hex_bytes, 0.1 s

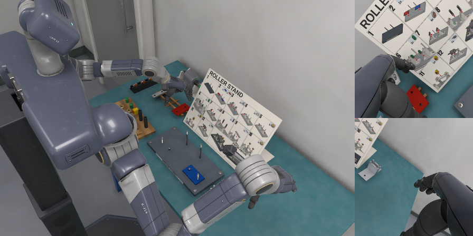R 245 763 457, 0 100 0, 79 0 61, 96, tips 15 -12 123, 21 106 124, 4 106 125, -13 107 122, -28 104 102. L 3 972 1066, 1 100 -1, -94 0 -34, 96, tips 15 12 123, 24 -103 125, 6 -106 125, -10 -40 66, -21 -39 60. Base. Camera 1130, 0 71 70, 100 0 0

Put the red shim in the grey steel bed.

80080080080080080000080080080080080080080080080080080080080080080073E7858567F880472E000800800800800800800800800800800800800800800800800800800
